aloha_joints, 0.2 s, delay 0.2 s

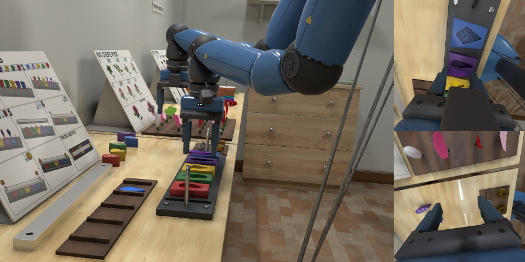R joints 33 20 84 0 -104 -123, 479 -470 820, 0 0 -100, -100 0 0, 84. L joints -52 16 82 0 -99 -39, 364 -142 783, 0 0 -100, -100 1 0, 54. Torso joints 670. Camera 264 846 1016, 11 -98 -19, -99 -12 5
[-0.901, 0.284, 1.435, -0.003, -1.721, -0.679, 0.57, 0.567, 0.341, 1.469, 0.001, -1.811, -2.140, 0.89, 0.670]

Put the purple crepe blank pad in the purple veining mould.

[-0.924, 0.309, 1.361, 0.000, -1.669, -0.656, 0.55, 0.568, 0.341, 1.469, 0.002, -1.811, -2.141, 0.89, 0.670]
